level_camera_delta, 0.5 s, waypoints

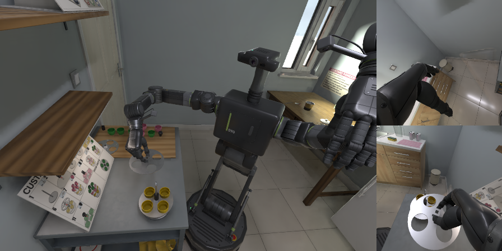R -142 572 560, 40 91 -9, -22 0 -98, 7, tips 16 32 124, 16 62 125, 6 45 62, -10 42 56, -22 41 51. L 316 203 274, 0 100 -1, 56 0 83, 96, tips 15 12 123, 21 -106 124, 4 -106 125, -13 -107 122, -28 -104 102. Base. Camera 783, 5 56 83, 100 -9 0

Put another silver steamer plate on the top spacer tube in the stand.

R554503397500470500493t501511496i501489497m500500500r500500500l500500500 L500501498500500500500 B500500500
